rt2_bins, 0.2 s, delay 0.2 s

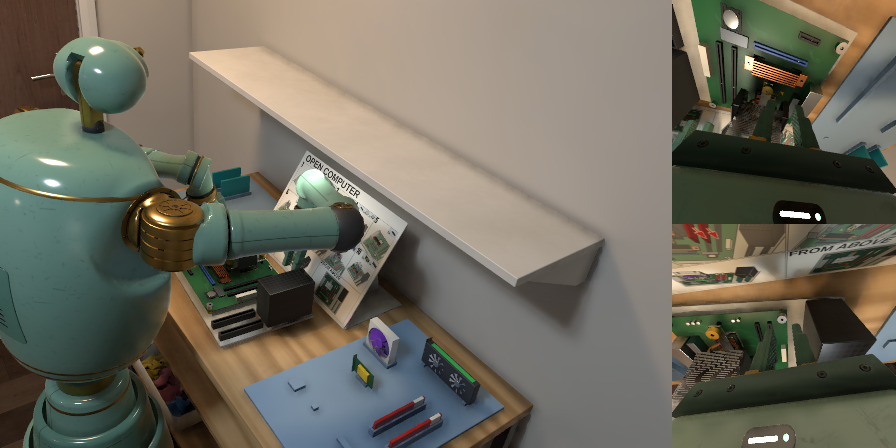R 477 -149 93, -25 3 -97, -10 -99 -1, 24. L 382 27 125, 27 -5 -96, 18 98 0, 24. Base. Camera -404 -942 964, 68 51 -53, 66 -75 11

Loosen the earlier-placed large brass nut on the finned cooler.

0 128 128 128 128 128 128 200 136 122 109 128 127 126 198 128 128 128
